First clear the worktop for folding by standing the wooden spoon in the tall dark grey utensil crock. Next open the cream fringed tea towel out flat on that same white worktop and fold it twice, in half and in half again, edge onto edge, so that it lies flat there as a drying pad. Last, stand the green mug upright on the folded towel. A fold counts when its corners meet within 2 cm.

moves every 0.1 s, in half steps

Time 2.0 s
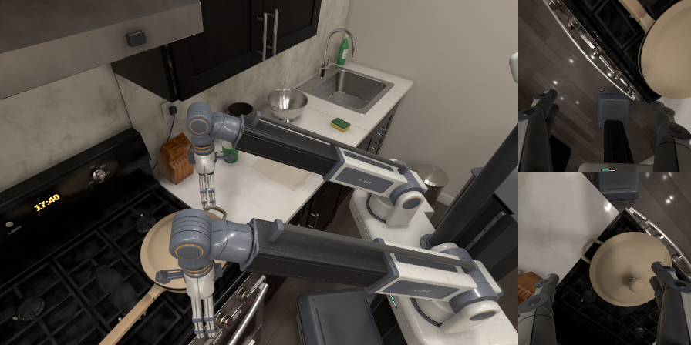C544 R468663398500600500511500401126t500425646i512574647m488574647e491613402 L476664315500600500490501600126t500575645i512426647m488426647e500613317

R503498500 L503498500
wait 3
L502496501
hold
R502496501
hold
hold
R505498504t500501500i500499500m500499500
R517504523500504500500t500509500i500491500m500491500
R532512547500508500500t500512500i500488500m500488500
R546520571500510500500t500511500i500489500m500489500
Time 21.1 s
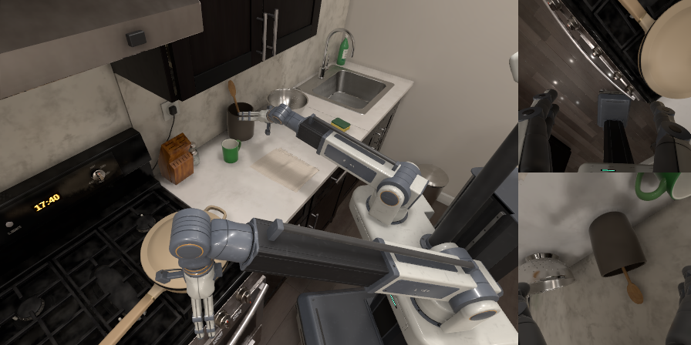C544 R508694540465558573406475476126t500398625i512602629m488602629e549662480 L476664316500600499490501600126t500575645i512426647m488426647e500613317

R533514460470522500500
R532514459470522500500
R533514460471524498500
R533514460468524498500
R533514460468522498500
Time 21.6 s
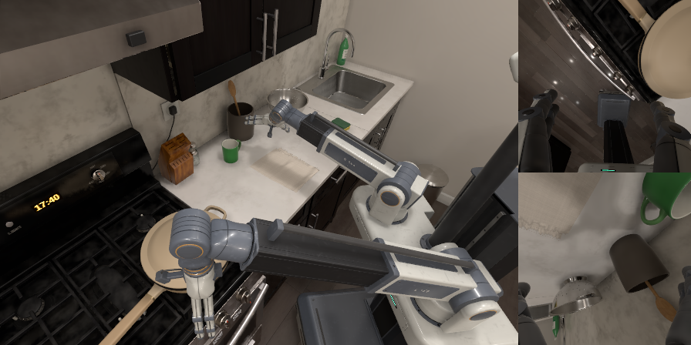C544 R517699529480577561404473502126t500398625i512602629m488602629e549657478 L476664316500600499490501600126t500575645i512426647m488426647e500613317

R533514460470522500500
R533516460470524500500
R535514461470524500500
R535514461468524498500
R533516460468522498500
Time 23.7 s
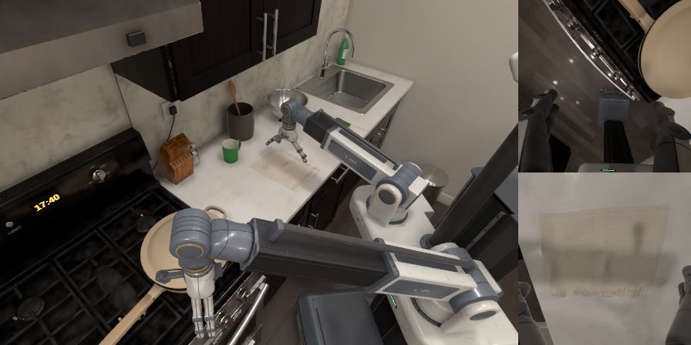C544 R539718503500600500422500563126t500398625i512602629m488602629e557661486 L477664316500600499490501600126t500575645i512426647m488426647e500613317

R505578496
R505586496
R505578496
R504560495
R502532497
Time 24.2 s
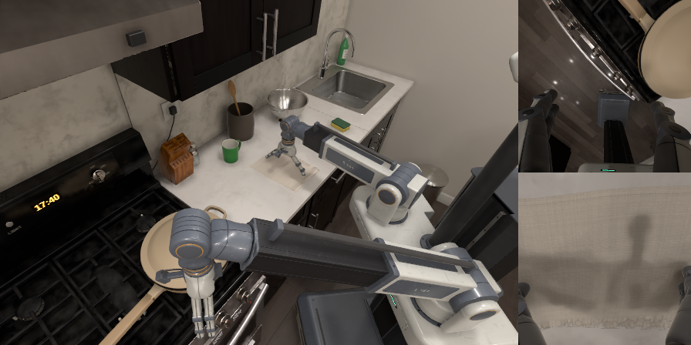C544 R539738503500600500422500563126t500398625i512602629m488602629e558677485 L476664316500600499490501600126t500575645i512426647m488426647e500613317

hold
hold
hold
R503498500
R503500500
R501502498
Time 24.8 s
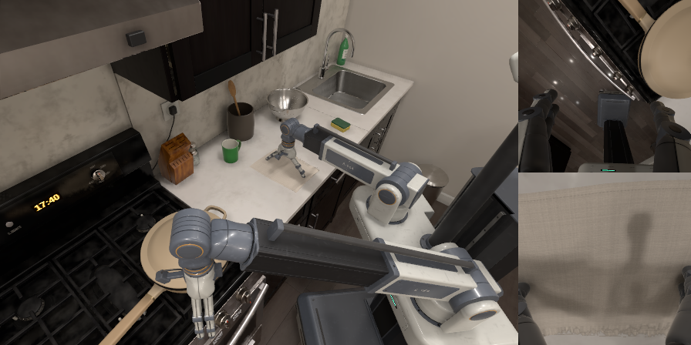C544 R540740503499600500422499563126t500398625i512602629m488602629e558678485 L476664316500600499490501600126t500575645i512426647m488426647e500613317

R501504498
hold
hold
hold
R500500497498496499500
R496502495498486499500
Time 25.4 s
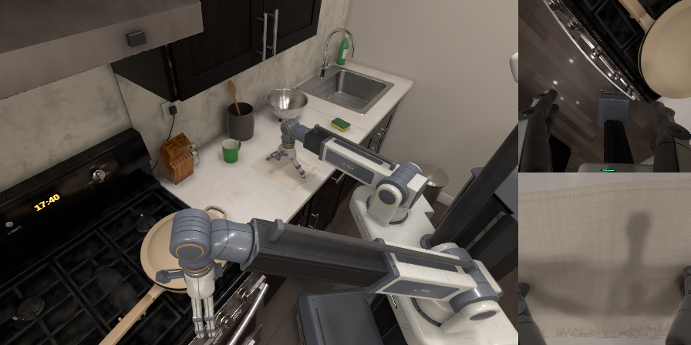C544 R539740502499600501422499562126t500398625i512602628m488603628e558679485 L477664316500600499490501600126t500575645i512426647m488426647e500613317

R492502491498476499500
R489502489498470499500
R488502486498466499500
R488502486498464499500
R488502486498462499500
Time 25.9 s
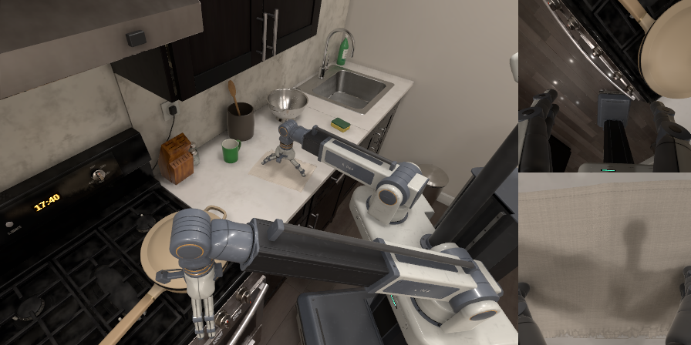C544 R537740500499600500409499541126t500398625i512603628m488603628e556679483 L477664316500600499490501600126t500575645i512426647m488426647e500613317

R487502487498462499500
R488502486498464499500
R488502486498464499500m500498501
R488502486500464500500
R487502487500462500500i500499500
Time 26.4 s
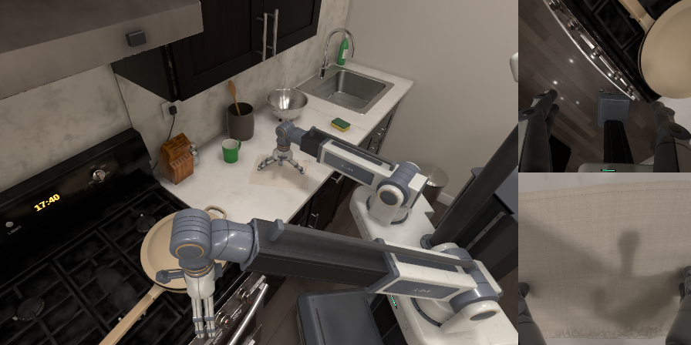C544 R533740496498600500401498511126t500398625i512602628m488602629e554679480 L477664316500600499490501600126t500575645i512426647m488426647e500613317

R487504487500462497500i500499500
R487504487500464497500i500501500
R488504486500464497500m500501499
R488502486500462497500t500501501i500502499
R488502486500462497500m500502499
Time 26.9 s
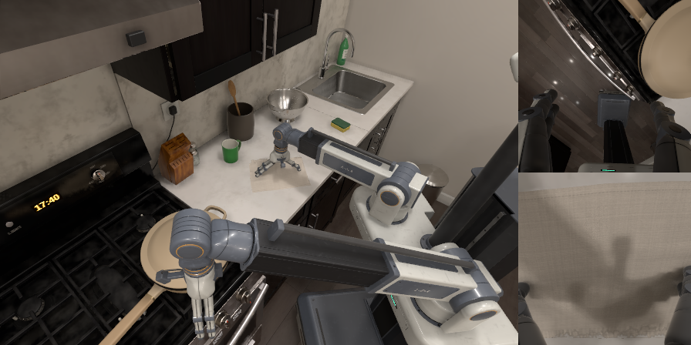C544 R530740493498600500402498479126t500398625i512603628m488601629e551679478 L477664316500600499490501600126t500575645i512426647m488426647e500613317

R488502486498464499500i500499500
R488502486498464499500m500501499
R487502487498462499500
R487502487500462500500
R487502487500464500500
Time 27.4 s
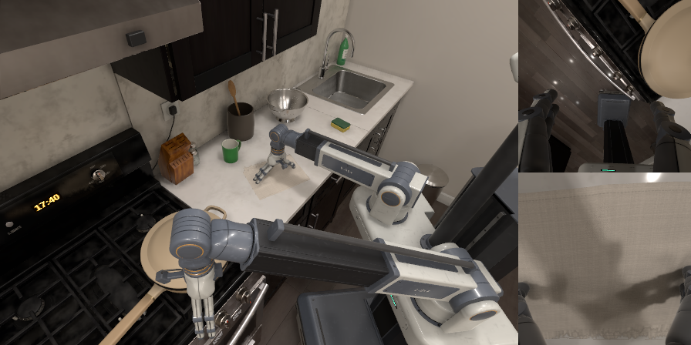C544 R527740490499600499414498449126t500398625i512602629m488603628e548679476 L477664316500600499490501600126t500575645i512426647m488426647e500613317

R488502486500464500500
R488502486500464500500
R489502489500468500500m500499500
R490502490500472500500m500499500
R493504492498480499500t500502501i500501499m500501500
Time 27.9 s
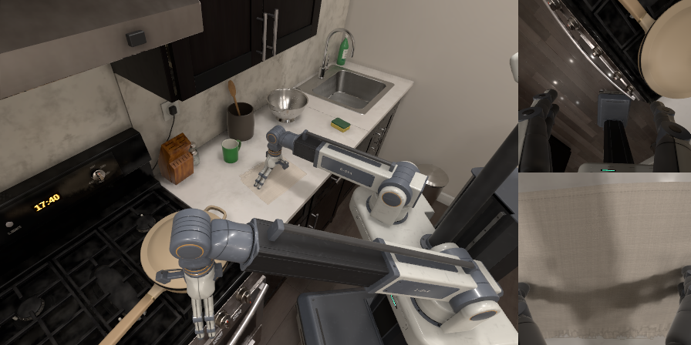C544 R524740487499600499431498428126t500398625i512602629m488601630e545679474 L477664316500600499490501600126t500575645i512426647m488426647e500613317

R498504496i500501499
Rm500501499
hold
Rt500501501
R501492498i500501499
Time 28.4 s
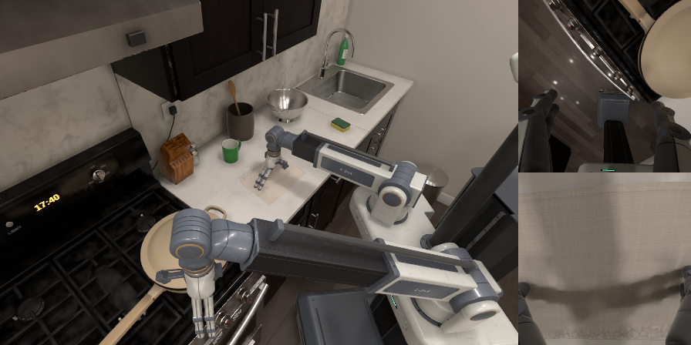C544 R523740487500600498434499425126t500398626i512602629m488603628e544679474 L477664316500600499490501600126t500575645i512426647m488426647e500613317

R501476498502498501500
R501456498t500500501
R501440498t500499499
R501448498t500499499
R501472498
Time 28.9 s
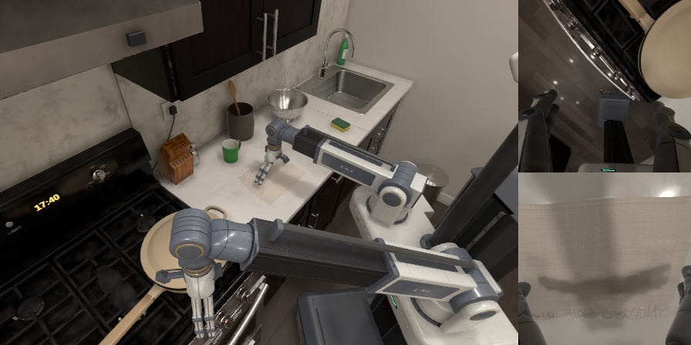C544 R523730486499600499435499424126t500398626i512602629m488601629e545671473 L476664316500600499490501600126t500575645i512426647m488426647e500613317

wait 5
R503498500
hold
hold
Rt500501501i500499500m500500501
Rt500507507i500493506m500493506
Rt500515513i500485511m500483512
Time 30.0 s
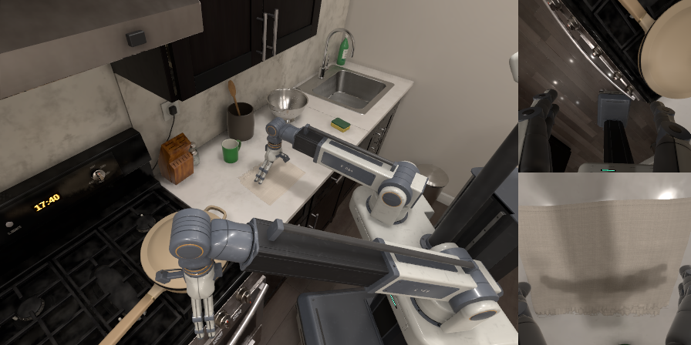C544 R523730486499600499435499424126t500400627i512599631m488601630e545670473 L476664316500600499490501600126t500575645i512426647m488426647e500613317

Rt500521516i500481513m500476516
Rt500518513i500482511m500480512
Rt500514508i500485508m500486507
Rt500508504m500492503
hold
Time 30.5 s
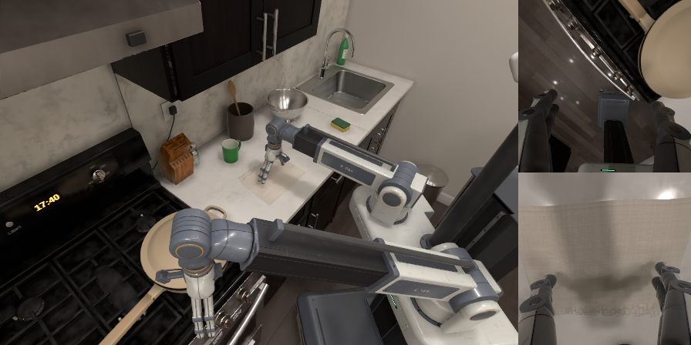C544 R523730486499600499435499424126t500423644i512577645m488575646e545670473 L476664316500600499490501600126t500575645i512426647m488426647e500613317

Rt500502501
R501498496500504500500t500509501i500490501m500491501
R500498490500514500500t500512500i500487500m500487500
R499496482502522501500t500511500i500488500m500488500
R498496476502530501500t500509499i500490499m500490499
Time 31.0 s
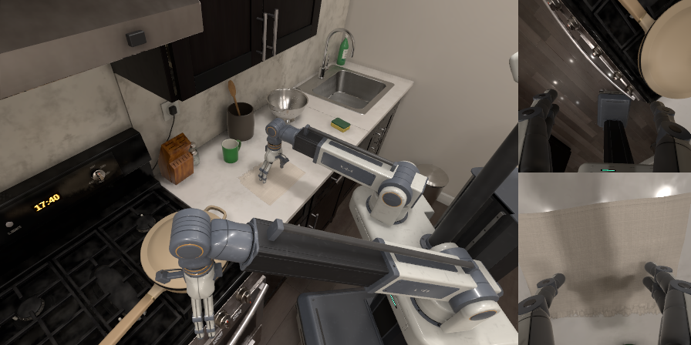C544 R523730485499600499430499429112t500434646i512564647m488564647e545670471 L476664316500600499490501600126t500575645i512426647m488426647e500613317

R498496473499534502500t500507500i500489500m500489500
R498496470499536502500t500506500i500488500m500489500
R498496470499536502500t500506500i500488500m500488500
R499496472502536501500t500507500i500488500m500488500
R498494473502534501500t500507500i500488500m500488500
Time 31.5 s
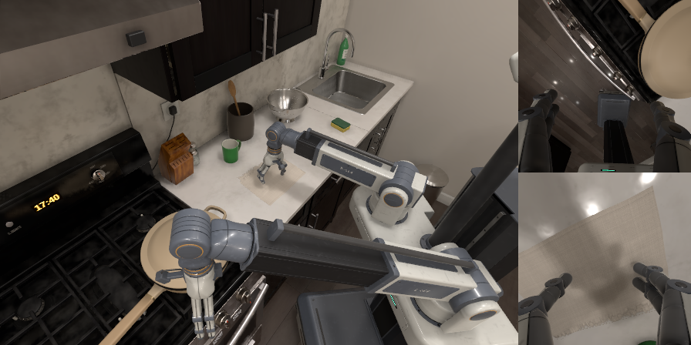C544 R522729477498600500410498456083t500446646i512546647m488546647e545670465 L476664316500600499490501600126t500575645i512426647m488426647e500613317

R498494470500534500500t500508500i500488500m500488500
R498496470499536502500t500509500i500488500m500488500
R498498470499536502500t500509500i500488500m500488500
R498496473499536502500t500509500i500488500m500488500
R496496472500536500500t500510500i500495500m500495500
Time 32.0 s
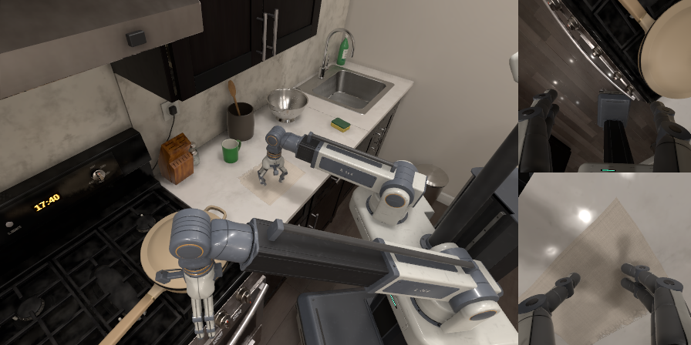C544 R521729470497600500401497487054t500458646i512529647m488529647e545670459 L476664316500600499490501600126t500575645i512426647m488426647e500613317

R498496470502536501500t500512500i500495500m500495500
R498496470502534501500t500512500i500497500m500497500
R499496472499534502500t500505500i500499500m500499500
R499496472499536502500t500508498i500492498m500492498
R498496470499536502500t500504500i500499500m500499500
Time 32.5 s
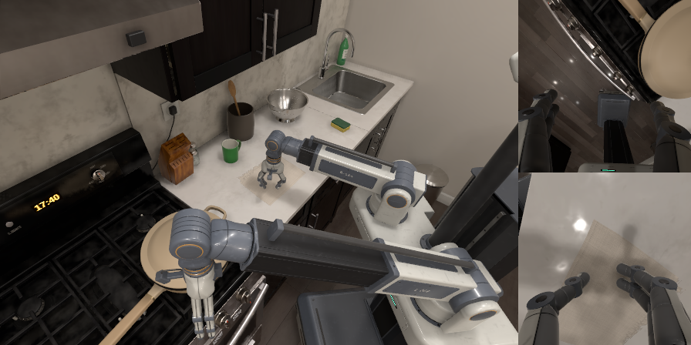C544 R520729463497600501402497519035t500471646i512524646m488524647e545669452 L476664316500600499490501600126t500575645i512426647m488426647e500613317

R498494470502536501500t500509498i500495499m500494499
R496496472500536500500t500518494i500488496m500489496
R496496472499536502500t500500501i500502501m500502501
R498496473499534502500t500495502m500505501
R499496472502534501500
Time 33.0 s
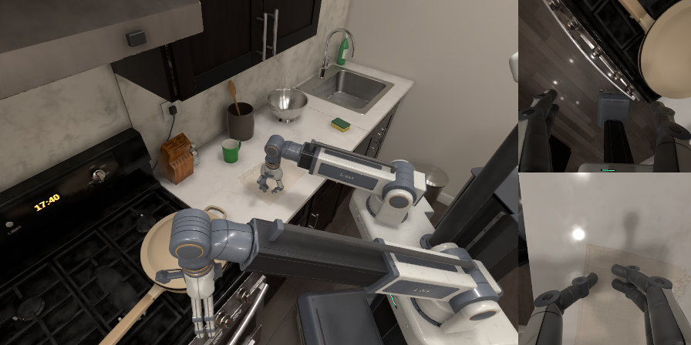C544 R519728455497600502413496549023t500479645i512520646m488519646e545669446 L476664316500600499490501600126t500575645i512426647m488426647e500613317

R498496476502530501500t500496501
R499496479499524502500
R500496487499516502500
hold
hold
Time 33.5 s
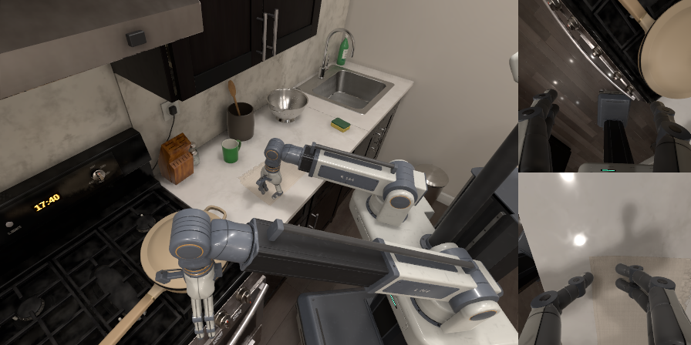C544 R518728451496600503424495564030t500476645i512523647m488523646e545669442 L476664316500600499490501600126t500575645i512426647m488426647e500613317

R503498500500500500500
hold
R500506500
R499520502
R497530500
R497532500498502499500
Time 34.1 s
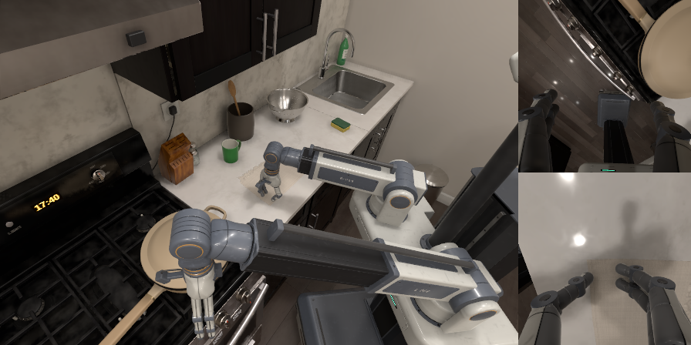C544 R518733451497600503424495564030t500476645i512523647m488523646e544672442 L476664316500600499490501600126t500575645i512426647m488426647e500613317

R497522500
R502510501500500500500
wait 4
R500498500
R500500500
R503502500
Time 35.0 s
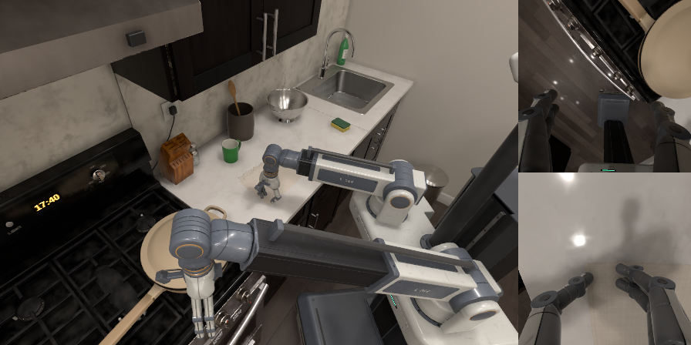C544 R517735451497600503424496565030t500476645i512523647m488523646e543674442 L476664316500600499490501600126t500575645i512426647m488426647e500613317

R503502500
hold
hold
Rt500504500i500494499m500496500
hold
Rm500496500
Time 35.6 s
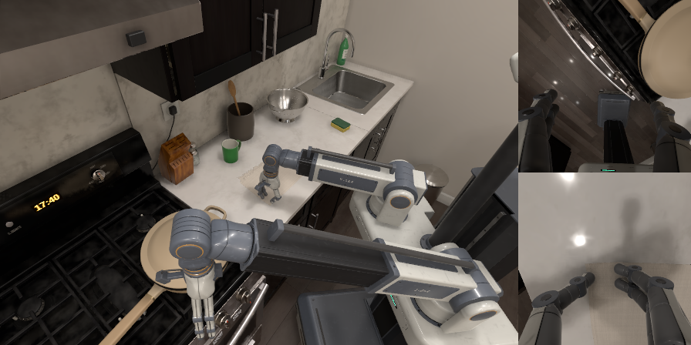C544 R517735451497600503424496565024t500479645i512520646m488521646e543675442 L477664315500600499490501600126t500575645i512426647m488426647e500613317

Rt500504500i500496500m500496500
Ri500496500m500496500
Rt500503500m500496500
Rt500503500i500496500m500496500
Rt500503500i500496500m500496500
